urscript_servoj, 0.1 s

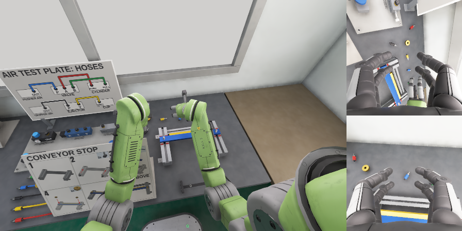R joints -4 -7 33 96 151 94 -117, 617 -165 139, 69 3 -72, 5 -100 1, 48, tips 18 -32 147, 18 32 147, -18 32 147, -18 -32 147. L joints -26 -9 55 89 119 131 -43, 542 34 210, 54 -1 -84, 81 -25 53, 53, tips 18 35 146, 18 -35 146, -18 -35 147, -18 35 147. Torso joints 726. Base. Camera 107 -16 746, 61 -13 -78, -20 -98 0
servoj([-0.0723, -0.1246, 0.5758, 1.6820, 2.6274, 1.6361, -2.0477]) # right
rq_move(159) # right
set_thumb([0.018, -0.032, 0.147]) # right
set_index([0.018, 0.032, 0.147]) # right
set_middle([-0.018, 0.032, 0.147]) # right
set_ring([-0.018, -0.032, 0.147]) # right
servoj([-0.4554, -0.1553, 0.9518, 1.5540, 2.0773, 2.2843, -0.7538]) # left
rq_move(147) # left
set_thumb([0.018, 0.035, 0.146]) # left
set_index([0.018, -0.035, 0.146]) # left
set_middle([-0.018, -0.035, 0.147]) # left
set_ring([-0.018, 0.035, 0.147]) # left
set_torso([0.726])
set_base([0.000, 0.000, 0.0000])

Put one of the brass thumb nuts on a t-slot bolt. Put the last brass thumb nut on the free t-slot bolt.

servoj([-0.1684, -0.0306, 0.5270, 1.5773, 2.6400, 1.5581, -1.9783]) # right
rq_move(158) # right
servoj([-0.3177, -0.2098, 0.9848, 1.5998, 2.1393, 2.2518, -0.9224]) # left
rq_move(145) # left
set_thumb([0.018, 0.036, 0.146]) # left
set_middle([-0.018, -0.036, 0.147]) # left
set_ring([-0.018, 0.036, 0.147]) # left
set_base([0.000, 0.000, 0.0002])
